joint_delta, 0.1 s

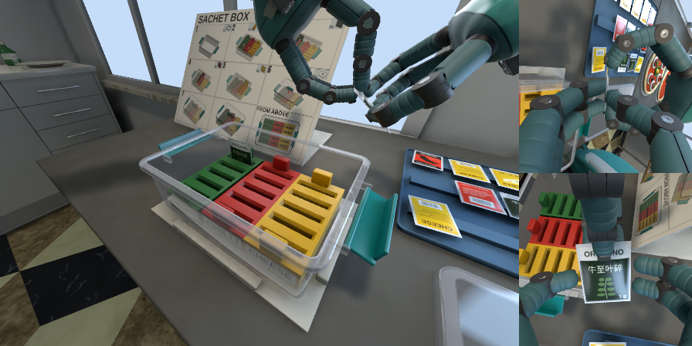R joints 83 64 -76 110 -71 41 -118, 452 -45 139, 10 67 -73, 99 -15 0, 50, tips 0 -34 131, 12 34 132, -12 33 132. L joints 74 47 -55 95 -69 62 -43, 455 -20 165, -10 -73 -68, -8 -67 74, 0, tips 0 8 145, 12 -7 146, -12 -7 146. Torso joints 486. Base. Head 15 35. Camera 193 23 209, 79 21 -58, 26 -97 0

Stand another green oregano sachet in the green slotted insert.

R503518505507518509491499t500500499i500500500m500500500 L506510492513489495536500t500492496i500505498m500505498 B500500500 E500499
